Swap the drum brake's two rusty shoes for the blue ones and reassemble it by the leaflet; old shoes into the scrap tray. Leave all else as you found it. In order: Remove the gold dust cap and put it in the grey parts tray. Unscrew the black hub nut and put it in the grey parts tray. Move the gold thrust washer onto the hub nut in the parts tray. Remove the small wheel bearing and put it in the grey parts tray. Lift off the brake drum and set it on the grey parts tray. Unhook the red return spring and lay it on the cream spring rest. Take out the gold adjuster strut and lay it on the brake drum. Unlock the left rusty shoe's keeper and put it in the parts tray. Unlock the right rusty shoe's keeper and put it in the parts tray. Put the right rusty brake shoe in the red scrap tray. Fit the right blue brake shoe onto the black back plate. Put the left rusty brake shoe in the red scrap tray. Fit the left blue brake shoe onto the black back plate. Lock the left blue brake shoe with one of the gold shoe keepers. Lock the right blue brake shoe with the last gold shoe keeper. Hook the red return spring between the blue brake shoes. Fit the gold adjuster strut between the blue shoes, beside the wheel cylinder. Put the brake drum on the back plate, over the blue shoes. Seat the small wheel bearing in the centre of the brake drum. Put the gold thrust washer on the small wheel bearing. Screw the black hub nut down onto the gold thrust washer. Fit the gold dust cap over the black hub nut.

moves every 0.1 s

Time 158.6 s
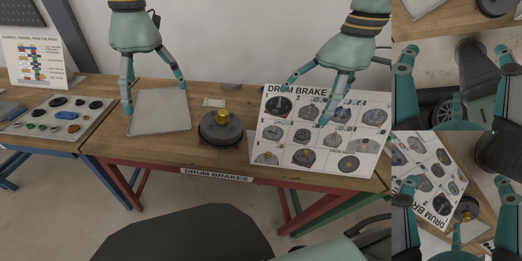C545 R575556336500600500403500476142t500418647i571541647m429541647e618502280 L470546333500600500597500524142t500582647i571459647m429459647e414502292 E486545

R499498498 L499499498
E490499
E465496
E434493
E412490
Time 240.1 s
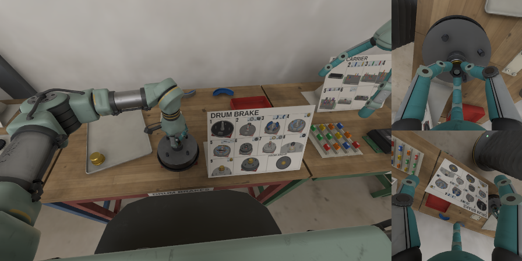C552 R591554324500600500400500492142t500418647i571541647m429541647e625500262 L478632342500600501416500554018t500517647i514491646m484492646e412567315 E495552

L500498498500434499500i478510487m521510488
L500498498500434499500
L500498498500438500500
L500498498500456500500
hold
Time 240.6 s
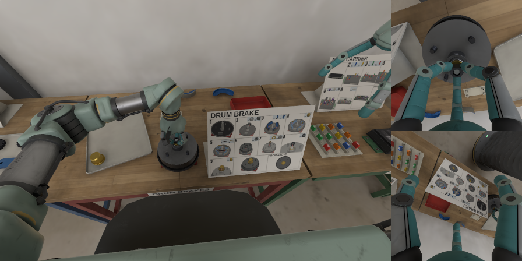C552 R591554324500600500400500492142t500418647i571541647m429541647e625500262 L478632342500600501407500464018t500516646i514491647m484492647e413575313 E495552

hold
Lt500487493i481509490m519509490
Lt500489494i484507492m516507492
Lt500491496i487506494m513506494
Lt500497499i495502498m505502498
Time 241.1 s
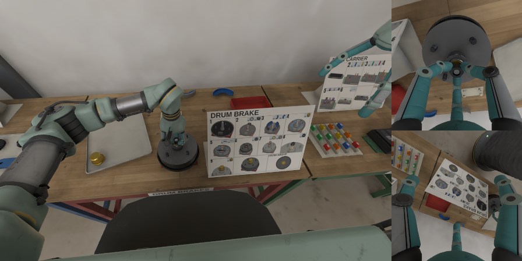C552 R591554324500600500400500492142t500418647i571541647m429541647e625500262 L478632342500600501409500459019t500516646i514491647m484491647e413575313 E495552

Lt500501500i501500500m499500500
Lt500502500i502499500m498499500
Lt500503500i503498500m498498500
Lt500504500i503498500m497498500
Lt500509500i508496500m493495500
Lm495497500
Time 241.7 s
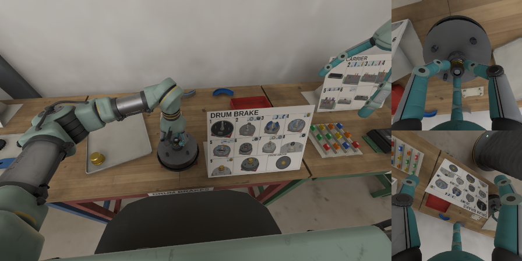C552 R591554324500600500400500492142t500418647i571541647m429541647e625500262 L478631342500600501409500459034t500525647i521488647m477488647e413575313 E495552

Lt500505500
hold
hold
hold
L499499499500522500500
L499499499500544500500
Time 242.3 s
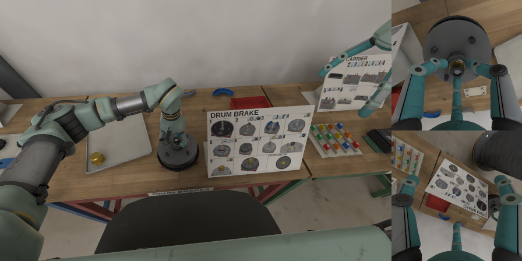C552 R591554324500600500400500492142t500418647i571541647m429541647e625500262 L478631342500600501404500472040t500528647i524486647m475487647e413575313 E495552

L498498499500561500500
L499498499500565500500
L499499499500566500500
L499499499500566500500
L499499499501566500500e501485503
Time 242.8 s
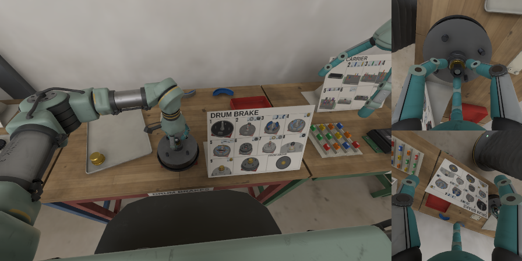C552 R591554324500600500400500492142t500418647i571541647m429541647e625500262 L478632342500600500424500565040t500528647i524486647m475487647e412566315 E495552

L499498499501566500500
L500498498501566500500
L499498499500565500500
L499499498500565501500
L499499499500566501500
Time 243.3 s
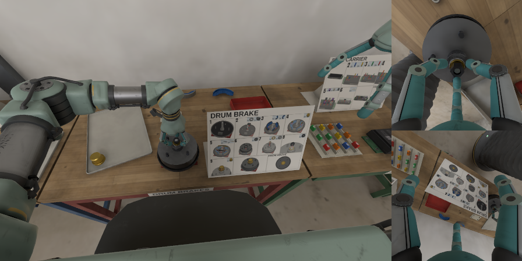C552 R591555324500600500400500492142t500418647i571541647m429541647e625500262 L478632342500600500513500599040t500528647i524486647m475487647e413559317 E495552

L499499498501566500500
L499499498500566500500
L499498498500566500500
L499498499501566500500
L499498499501566500500
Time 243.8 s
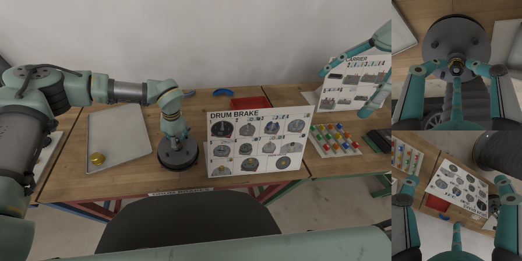C552 R591554324500600500400500492142t500418647i571541647m429541647e625500262 L478632342500600501591499541040t500528647i524486647m475487647e415551318 E495552

L499499499500566500500
L499499499500566501500
L499499499500565500500
L499498499501566500500
L499498499500566500500
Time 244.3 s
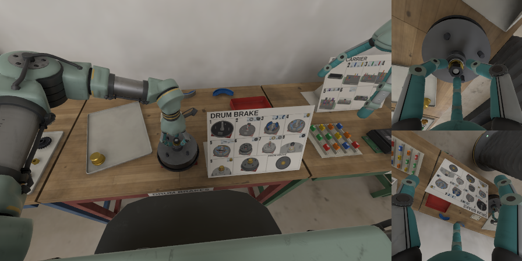C552 R591554324500600500400500492142t500418647i571541647m429541647e625500262 L478632342500600501584500445040t500528647i524486647m475487647e417545318 E495552

L499499499501566500500
L499499499500566500500
L499499498500566500500
L499498499501562501500
L499498499501543500500
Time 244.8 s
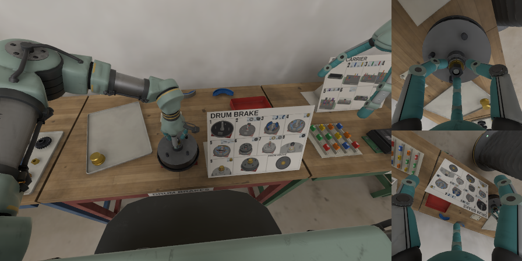C552 R591554324500600500400500492142t500418647i571541647m429541647e625500262 L478632342500600501501501400040t500528647i524486647m475487647e419540319 E495552

L499499499500522500500
hold
hold
hold
Lt500495500i496503500m505502500
Lt500494500i495503500m506503500
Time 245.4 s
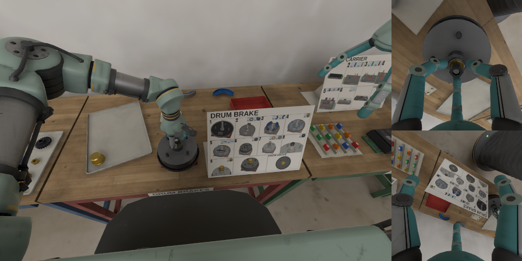C552 R591554324500600500400500492142t500418647i571541647m429541647e625500262 L478632342501600500490500401038t500527647i524486647m476487647e419540319 E495552

Lt500494500i495503500
Lt500494500i495503500m506503500
Lt500494500i495503500m506503500
Lt500494500i495503500m506503500
Lt500494500i494503499m502501499
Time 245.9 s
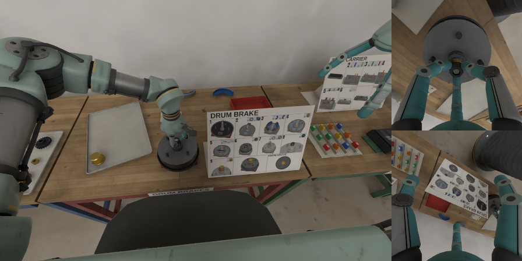C552 R591554324500600500400500492142t500418647i571541647m429541647e625500262 L478632342501600500490500400021t500518647i517491648m483491648e419540319 E495552

Lt500496498i494503497m507504496
Lt500490495i487507493m515508492
Lt500488493i484509490m518510490
Lt500489494i485509491m517510491
hold
Lm516509491
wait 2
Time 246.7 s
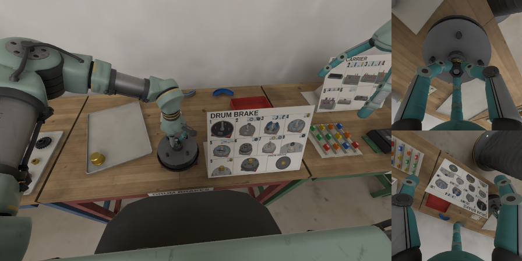C552 R591554324500600500400500492142t500418647i571541647m429541647e625500262 L478632342501600500490500400019t500517646i515491647m484491647e419540319 E495552

L499498498500478500500
L500498498500456500500
L500498498500439500500
L500498498500435499500t500488494i484508491m516510491
L499498498500434499500t500487493i482509489m518512489
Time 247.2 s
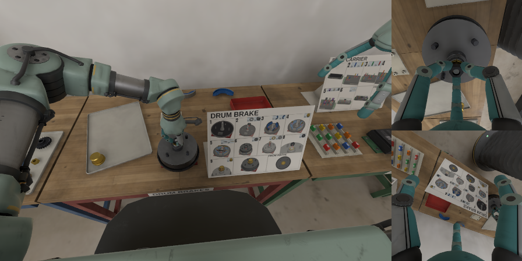C552 R591554324500600500400500492142t500418647i571541647m429541647e625500262 L478632342500600501558500418018t500516646i516492647m485491647e419542319 E495552

L499498498500434499500t500485493i480510488m520513488
L499498498500434500500t500485492i479511487m521513487e494516499
L499498498500434500500e495516499
L499498498500434499500i478510487m520513487
L499498498500434499500
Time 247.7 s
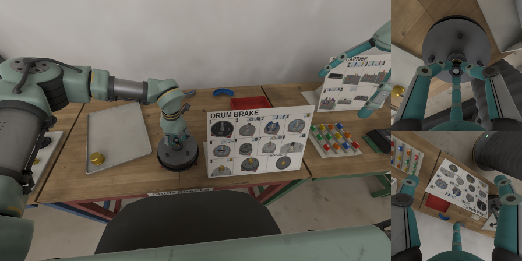C552 R591554324500600500400500492142t500418647i571541647m429541647e625500262 L478632342500600501600499505018t500516646i516492647m486491647e416548318 E495552

L499498498500434499500
L499498498499434500500
L499498497499433500500
L499498497500433500500
L499498497500434499500
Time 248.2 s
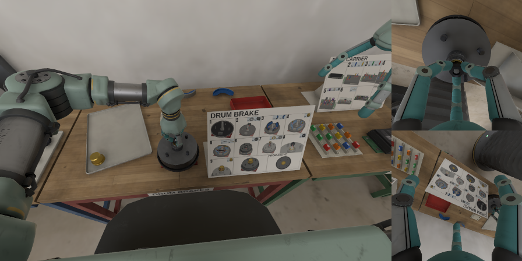C552 R591554324500600500400500492142t500418647i571541647m429541647e625500262 L478632342500600501548499587018t500517646i516492646m486491646e414554317 E495552

L499498497500434499500t500484492m519513488
L499498497500434499500
L499498497499434500500
L499498497499434500500
L500498497499434500500i479508488
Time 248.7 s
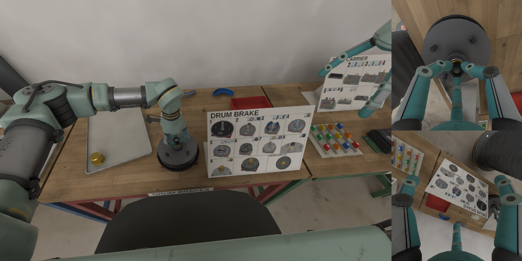C552 R591554324500600500400500492142t500418647i571541647m429541647e625500262 L478632342500600501452500588018t500517646i515492646m485492647e413561316 E495552

L500498497500434499500
L500498498500434499500
L499498498500434499500
L499498498499434500500
L500498498499434500500
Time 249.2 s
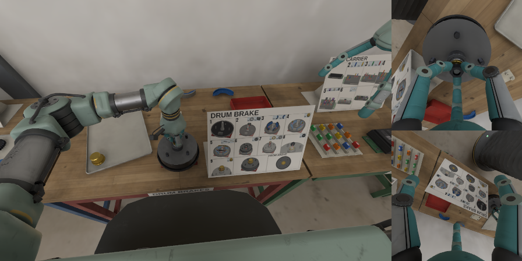C552 R591554324500600500400500492142t500418647i571541647m429541647e625500262 L478631342500600501400500506018t500517646i514491646m484492647e412570314 E495552

L500498498500438500500
L500498498500457500500
L499498498500478500500i480510488m521512487
hold
hold
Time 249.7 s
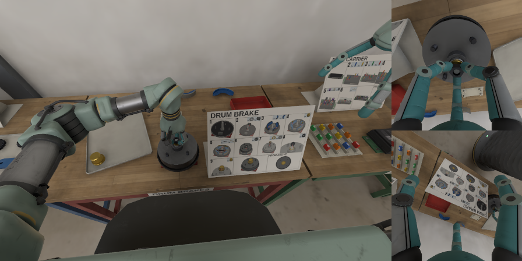C552 R591554324500600500400500492142t500418647i571541647m429541647e625500262 L478631342500600500409500459018t500517646i515491646m484492647e413575313 E495552

Lt500489495i486507493m515509492
Lt500491496i489505495m512507494
Lt500497499i496502499m504502499
Lt500501500i501500500m499500500
Lt500502500i502499500m499499500
Lt500503499i502499499m498499499
Lt500504499i503498499m497498499
Lt500508500i507496500m492495499
Lm494496500
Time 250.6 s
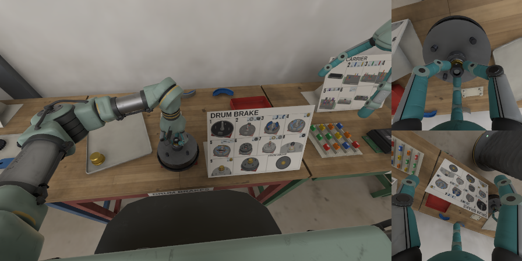C552 R591554324500600500400500492142t500418647i571541647m429541647e625500262 L478631342500600500409500459030t500523646i519489646m479489647e413574314 E495552

hold
Lt500502500m499499500
hold
Li501500500
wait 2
L499499498501522500500
L499499498501545500500
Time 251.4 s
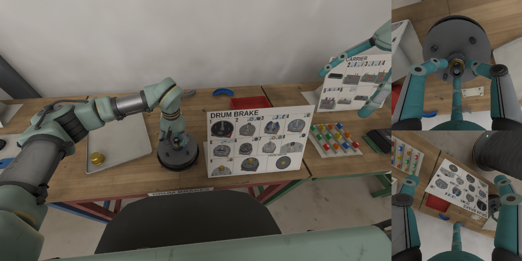C552 R591554324500600500400500492142t500418647i571541647m429541647e625500262 L478631342500600500407500464040t500528646i524486647m475486647e413574314 E495552

L499498498500561500500
L500498499500565500500
L500498499500565500500
L500499499500566500500
L499499499500566500500
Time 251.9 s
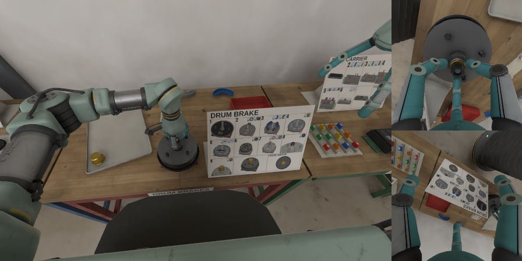C552 R591554324500600500400500492142t500418647i571541647m429541647e625500262 L478631342500600500417500556040t500528646i524486647m475486647e412565316 E495552

L499498499501566500500
L499498499501566500500
L499498498501566500500
L499499498500566501500
L498499499500566501500
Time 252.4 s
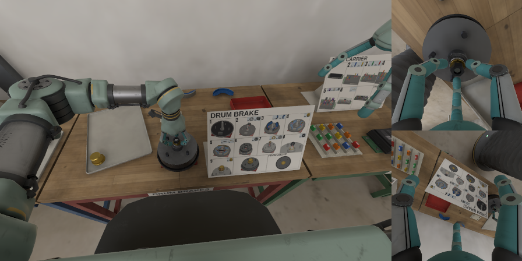C552 R591554324500600500400500492142t500418647i571541647m429541647e625500262 L478631342501600501504499600040t500528646i524486647m475486647e413557317 E495552

L499499499500566500500
L499499499500566500500
L499498499501566500500
L499498499501565500500
L499498499500565500500
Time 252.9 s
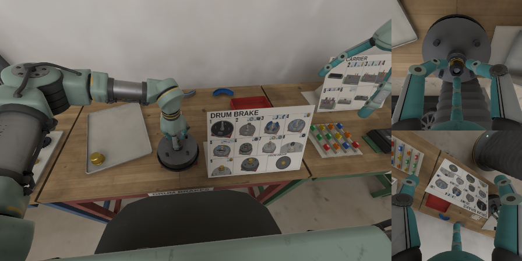C552 R591554324500600500400500492142t500418647i571541647m429541647e625500262 L478631342500600501586499550040t500528646i524486647m475486647e415550318 E495552

L499499499500566500500
L499499499501566500500
L499499499501566500500
L499498498500566501500
L499498498500566501500
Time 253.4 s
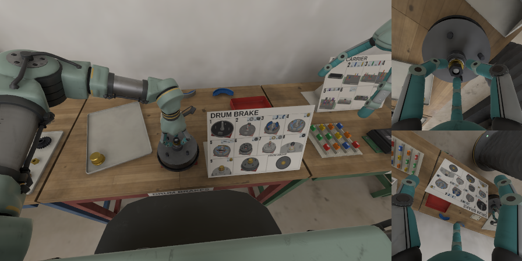C552 R591554324500600500400500492142t500418647i571541647m429541647e625500262 L478631342500600501589500454040t500528646i524486647m475486647e417544318 E495552

L499498499500566500500
L499499499500566500500
L499499499501566500500
L500499499501562500500
L500499498500543500500
